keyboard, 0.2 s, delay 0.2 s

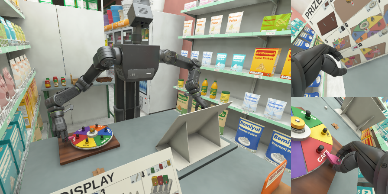R -411 473 672, 1 100 1, 56 1 -83, 23, tips 12 20 105, 20 55 105, 5 55 105, -8 36 48, -18 35 44. L 384 418 909, 0 100 0, -71 0 70, 31, tips 13 -17 105, 20 -61 106, 6 -61 106, -9 -34 56, -18 -33 50. Base. Camera 540, 1 32 95, 100 -3 0

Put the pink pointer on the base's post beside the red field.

R> d29 r11 s10 e1 z13 thumb 0 -4 0 index 0 6 0 middle 0 6 0 little 0 -1 1 L> x1
